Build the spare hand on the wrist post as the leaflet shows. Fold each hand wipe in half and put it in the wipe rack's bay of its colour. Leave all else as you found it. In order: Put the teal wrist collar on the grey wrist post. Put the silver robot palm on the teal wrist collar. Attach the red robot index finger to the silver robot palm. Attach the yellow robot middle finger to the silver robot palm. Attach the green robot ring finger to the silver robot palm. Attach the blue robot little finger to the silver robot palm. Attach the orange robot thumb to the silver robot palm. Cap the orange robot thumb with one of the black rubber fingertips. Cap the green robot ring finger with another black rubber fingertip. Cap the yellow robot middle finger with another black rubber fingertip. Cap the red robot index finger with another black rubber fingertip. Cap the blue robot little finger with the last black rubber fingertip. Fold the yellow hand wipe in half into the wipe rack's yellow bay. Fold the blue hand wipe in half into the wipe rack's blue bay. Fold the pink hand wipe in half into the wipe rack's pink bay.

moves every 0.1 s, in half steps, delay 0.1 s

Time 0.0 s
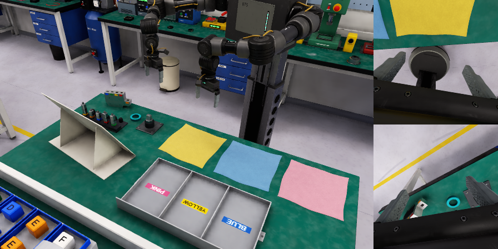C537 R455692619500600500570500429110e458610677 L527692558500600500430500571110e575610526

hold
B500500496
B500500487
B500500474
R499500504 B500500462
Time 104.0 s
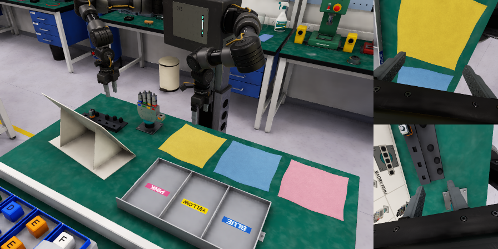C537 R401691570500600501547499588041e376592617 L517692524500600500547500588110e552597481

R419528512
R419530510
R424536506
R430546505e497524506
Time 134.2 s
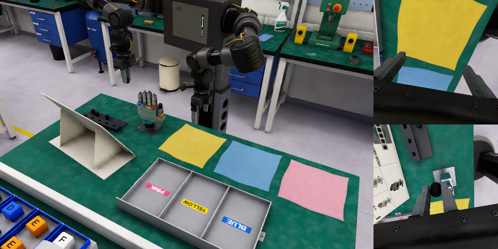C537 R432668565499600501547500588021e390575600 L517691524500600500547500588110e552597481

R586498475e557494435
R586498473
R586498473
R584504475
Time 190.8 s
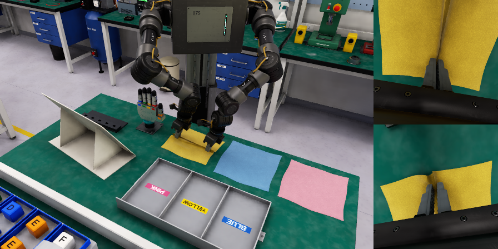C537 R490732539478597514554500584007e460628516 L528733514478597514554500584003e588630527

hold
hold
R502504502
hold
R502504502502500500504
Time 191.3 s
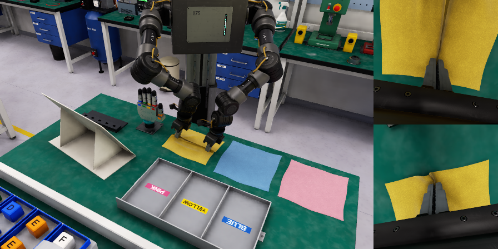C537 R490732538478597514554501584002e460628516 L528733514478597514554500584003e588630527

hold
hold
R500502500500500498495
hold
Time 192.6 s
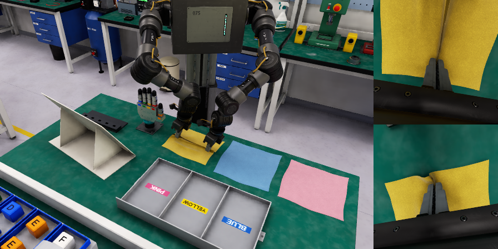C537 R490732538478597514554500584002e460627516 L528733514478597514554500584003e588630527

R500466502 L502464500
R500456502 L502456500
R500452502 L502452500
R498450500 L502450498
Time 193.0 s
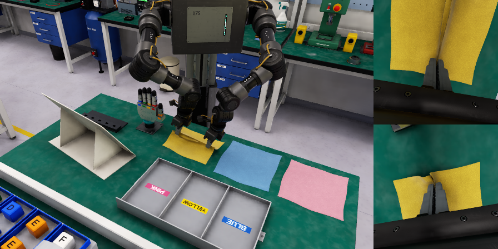C537 R490724538479597514554500584002e458621514 L528725513478597514554500584003e591624525

R500452500 L504452499
R500452500 L502450498
R500450500e503456492 L504450499
R500450500e510444492 L504448499
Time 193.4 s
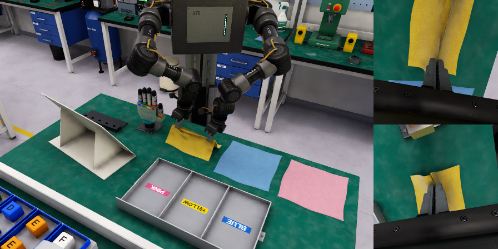C537 R491714538479597514554500584002e457613513 L528714513478597514554500584003e595617524

R502452500e514438492 L504450501
R502450500e507444495 L502450500
R502450500e500452498 L502450498
R500456500 L502456498
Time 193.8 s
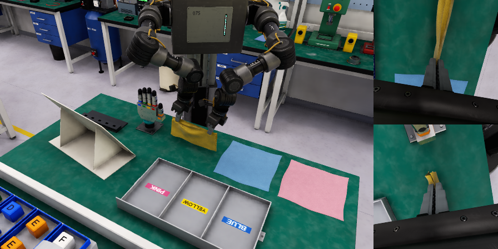C537 R491703538478597514554500584002e459601512 L529704513478597514554500584003e597610523

R500462500 L500462498
R500472500 L502472500
R500478500 L502478500
L502490500
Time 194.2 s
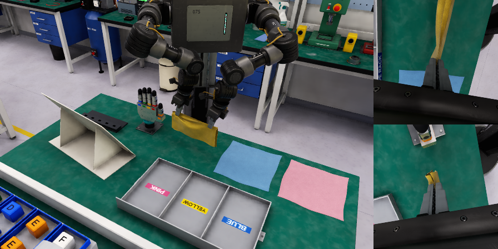C537 R491696538478597514554500584002e458596512 L529696513478597514554500584003e598605523

R500496500
hold
L500500500
hold
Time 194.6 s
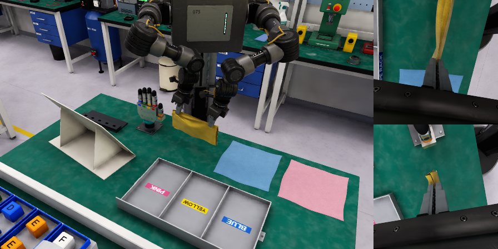C537 R491695538478597514554500584002e458596512 L529696513478597514554500584003e598605523

hold
hold
hold
hold
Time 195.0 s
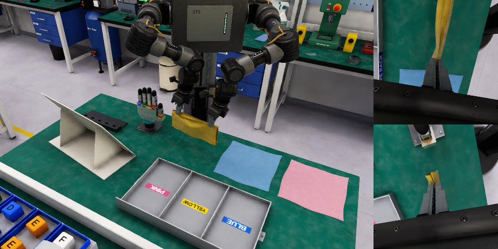C537 R491695538478597514554500584002e458596512 L529696513478597514554500584003e598605523

hold
hold
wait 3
R499498494500496500500 L504498499500494500500
R497498485500490500500 L507496497500488500500
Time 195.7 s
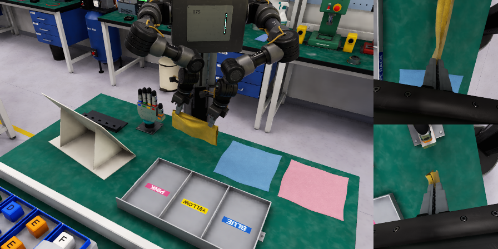C537 R491695538478597514554500584002e458596512 L529695513478597514554500584003e598605523

R497496473500482500500 L511496496500482500500
R497494463500476502500 L515494497500478500500
R496492455500472502500 L517492495500472500500
R497492449500468500500 L517492495500468500500
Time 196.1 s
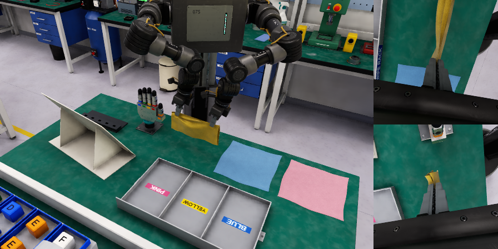C537 R491694531476596511541500591002e459593512 L531694512476596511541500591003e603606523

R498492445498466500500 L515492495500466500500
R498492445498466500500 L515492497500466498500
R500492445500466500500 L511494496500466498500
R500492445500466500500 L509494496500466500500
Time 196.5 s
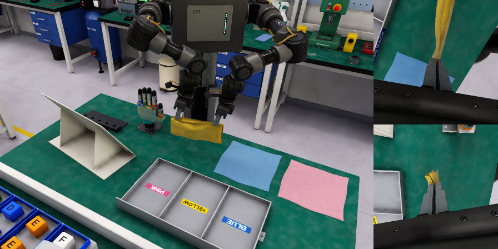C537 R490692520475597505518500598002e459590512 L535693511475597505518500598003e608607524

R504494444498468500500e514482503 L509496496500468500500
R506496444498468500500e518484501 L509496496500468500500e512500502
R508496445500468500500 L507496495500468500500
R508498445500468500500 L505496495500468500500
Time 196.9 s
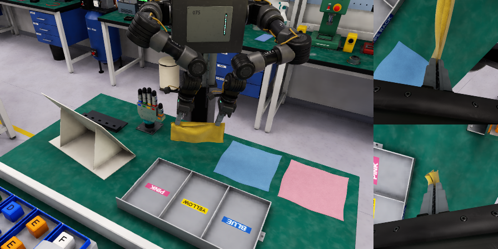C537 R491691508474597499494499600002e462587512 L536692510474597498494500600003e611607525

R508502445498468500500 L503500496500468500500
R510500443498466500500 L501498492500468500500
R512498445498468500500 L499500492500468500500
R514500446498468500500 L498500491500468500500
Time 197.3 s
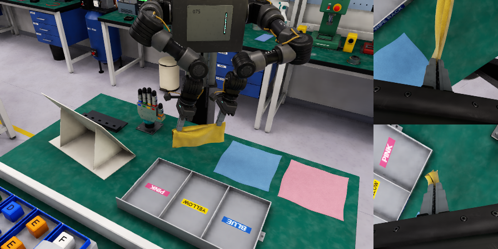C537 R494691496475597493471499596002e465586512 L537692509475597493471500596003e612609525

R516500446498468500500 L498500491500468500500
R516498446500468500500 L496500491500470500500
R518498446500470500500 L496500491500470500500
R518498448498470500500e516512499 L494500489500470498500
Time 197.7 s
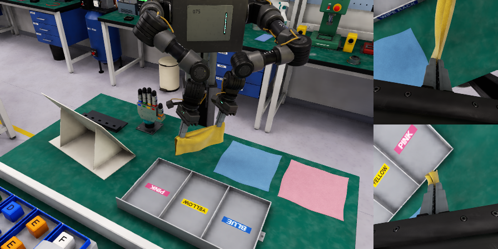C537 R497691485478597488450499586002e469587512 L536692507477596487450500587003e610610525

R522500449498470500500e512516500 L492498486500470498500
R522500449498470500500e514518501 L490498486498470500500e478496496
R522500449500470500500e514520501 L490500486500468500500
R522498449498468500500 L489498484500470500500
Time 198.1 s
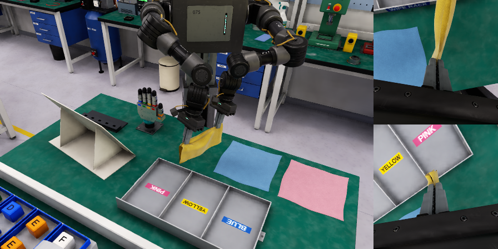C537 R501691474481597483432500574002e472590512 L535691504481597482432500573003e605610524

R523502453498470500500 L488502486500470500500
R525498454498472500500 L489498482498472500500
R522500459500474500500e522520502 L489500484500474500500
R521500465500476500500e518520501 L491498484500476500500
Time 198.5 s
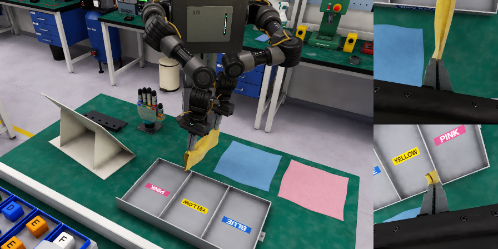C537 R506691464485597479418500558002e477593513 L532692500485597479418500557003e600611523

R513500474498482500500 L492500486500482500500
R509500481498488500500 L496500491500488500500
R506500491500494500500
L498498500
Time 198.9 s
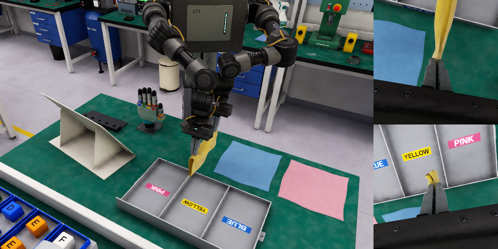C537 R509691459488597477412500548002e480595513 L531692498488597477412500547003e597611523

hold
hold
hold
hold
hold
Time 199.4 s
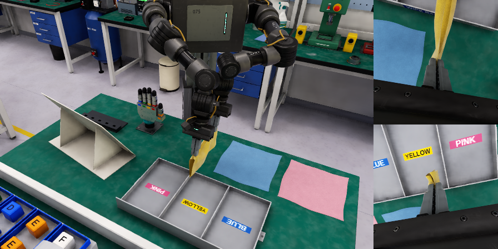C537 R509691459488597477412500547002e480595513 L531692498488597477412500547003e597611523

hold
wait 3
B502500500
B509500500
B521500500
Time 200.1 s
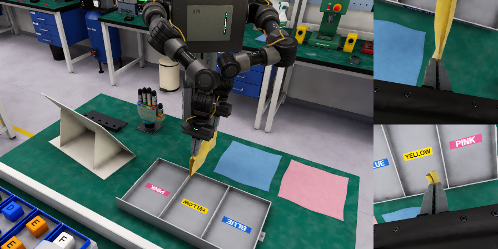C537 R509691458488597477412500547002e480595512 L531691497488597477412500547003e597611522

B533500500
B543500500
B552500500
B557500500
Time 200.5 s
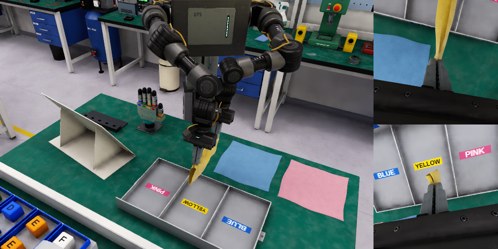C537 R511691440488597477412500547002e481595494 L532691479488597477412500547003e599611504

B557500500
B554500500
B548500500
B540500499
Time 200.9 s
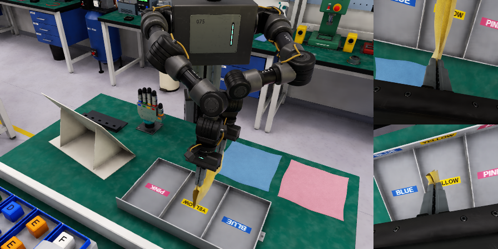C537 R513692416488597478412500547002e483595471 L534692455488597478412500547003e600611481

B528500499
B515500500
hold
hold
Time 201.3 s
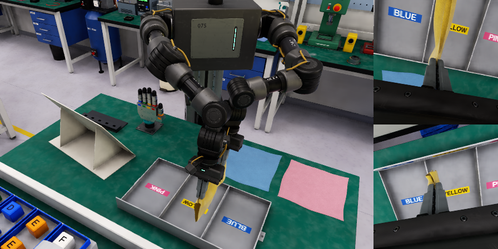C537 R513692408488597478412500548002e484595463 L535692447488597478412500548003e601611473

R501494506
hold
hold
hold
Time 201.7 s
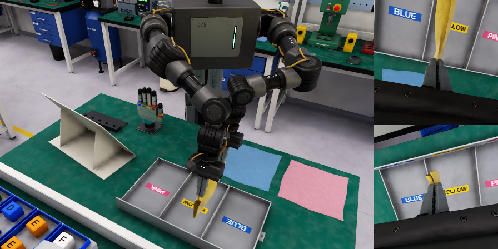C537 R513691409488597477412500548002e484595463 L535692448488597477412500548003e601611473

hold
hold
hold
hold
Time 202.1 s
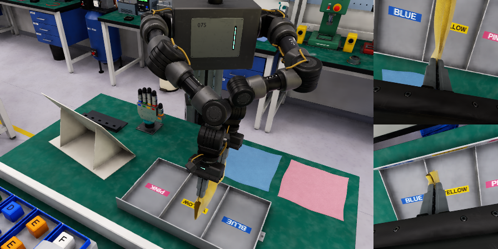C537 R513691409488597477412500548002e484595463 L535691448488597477412500548003e601611473

hold
hold
hold
hold
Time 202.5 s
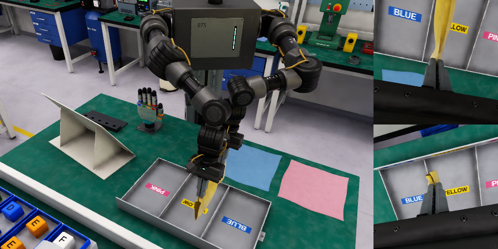C537 R513691408488597478412500548002e484595463 L535692447488597477412500548003e601611473

hold
hold
hold
R501502496 L501502496
R501506492 L501506492
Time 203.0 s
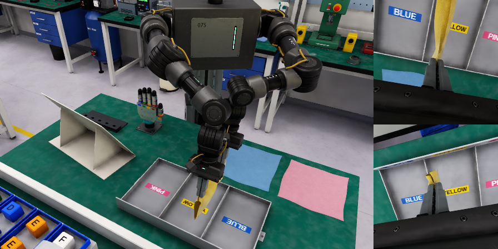C537 R513691408488597477412500548002e484595463 L535692447488597477412500548003e601611473

R503512486 L500510488e496496497
R503516482 L501512484
R502520480500498500500e515536505 L499514482500498500500
R500520478e519536506 L498518479
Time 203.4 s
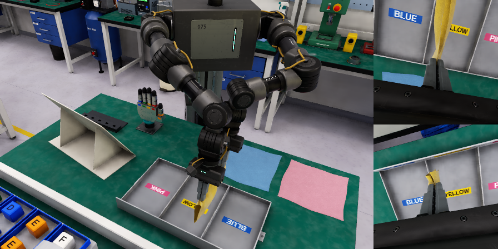C537 R514694405488597478412500547002e487601464 L535694445488597477412500548003e600611473

R499524484e521538508 L497524483
R499522486e519534508 L498522487
R498524489e517532507 L498522491
R499524494498498500500e513530506 L497524493
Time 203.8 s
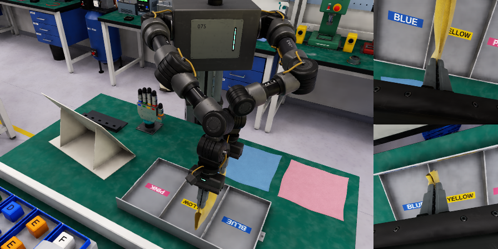C537 R513699402488597478412500547002e492609466 L534699441488597477412500547003e598614473

R499520496e509524506 L497524495
R496524499e508522503 L496524499
R493528503e502520500 L495526503
R491524504e494514497 L493524505
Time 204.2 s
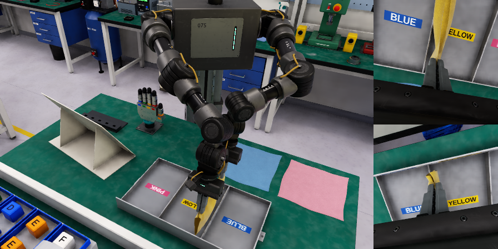C537 R513704401488597477411500546002e493613467 L534704440488597477412500547003e596617474

R491522506500500500500e488512498 L491524506
R488522508e485510495 L488520508
R482518507e477504494 L484518509
R480516509e473502493 L482518511
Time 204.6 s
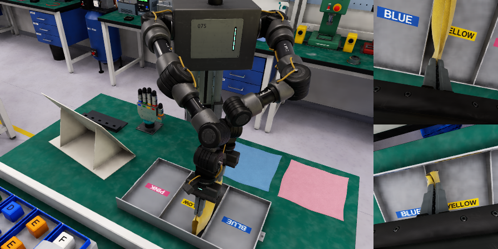C537 R511709402488597477411500546002e490615466 L532708442488597477412500547003e594620474

R480516511e471502493 L482518511
R480518511e473502493 L482516511
R482518511e473502493 L482516511
R482518511 L482518511500498500500
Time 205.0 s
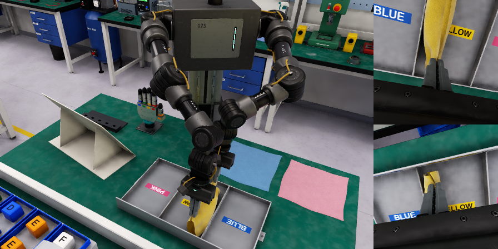C537 R506713404488597477411500546002e484616465 L527712444488597477412500547003e590623475

R482516511 L482518511
R484516511 L480516511
R482518511 L480516511
R482518511 L482518511
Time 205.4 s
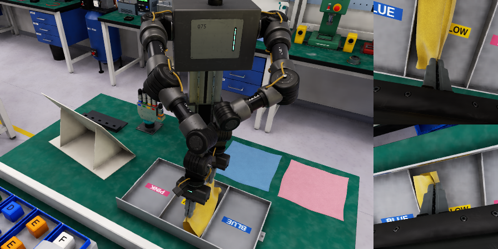C537 R503716407488597477411500546002e479617464 L524716446488597477411500546003e586626476

R482518511 L482518511
R480518511 L482516509
R480518511 L482516509
R482518509 L482518511
